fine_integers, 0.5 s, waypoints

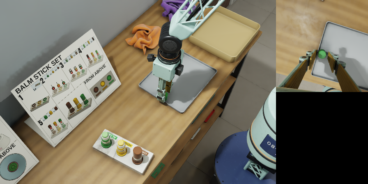R 300 -517 48, 0 0 -100, -99 -15 0, 50. Camera 1027 -110 1194, -47 -35 -81, -61 79 1
30015,-51661,4799,-23826,20452,20,4954

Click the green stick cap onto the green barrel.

30019,-51667,4791,-23822,20455,29,21
